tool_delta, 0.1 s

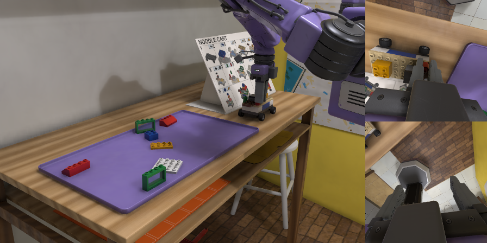R 575 121 1254, 0 100 0, 87 0 49, 94. L 271 341 1199, 0 100 1, -57 1 -82, 14. Camera 424, 0 34 94, 100 0 0

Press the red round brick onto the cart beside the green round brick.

R501500500500500500500 L501501506499501500486
